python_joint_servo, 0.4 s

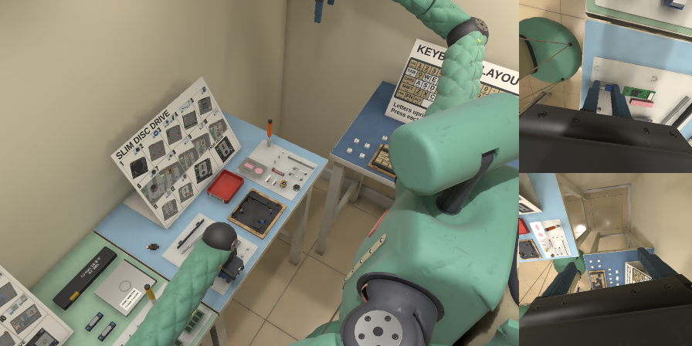R joints -27 87 54 104 94 -116 14, 543 -718 1226, 0 0 -100, 0 -100 0, 110. L joints 69 43 -94 132 -114 87 -9, 500 81 818, 0 0 -100, 99 -16 0, 21. Torso joints 671. Camera 174 535 1978, 27 -57 -78, -90 -44 0
right.servo_j([-0.474, 1.526, 0.939, 1.822, 1.649, -2.026, 0.240])
right.gripper.move(0.110)
left.servo_j([1.205, 0.745, -1.634, 2.306, -1.983, 1.525, -0.154])
left.gripper.move(0.021)
torso.move(0.671)

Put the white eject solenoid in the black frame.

right.servo_j([-0.474, 1.525, 0.938, 1.823, 1.648, -2.025, 0.240])
left.servo_j([1.222, 0.731, -1.622, 2.313, -1.959, 1.540, -0.138])
left.gripper.move(0.019)
torso.move(0.672)
